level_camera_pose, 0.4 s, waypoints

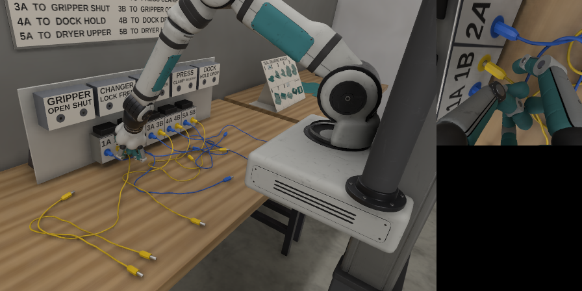R -278 529 955, -29 85 45, 26 52 -81, 34, tips 0 29 98, 19 -6 146, 16 22 108, -12 16 146, 14 5 119. Base. Camera 593, 4 45 89, 100 -9 0
R431632489471585545526552419034t500500500i500500500m500500500r500500500l500500500 B500500500

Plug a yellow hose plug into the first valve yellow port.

R431632489471585545526552419012t500499502i481506494r512485494l501501498
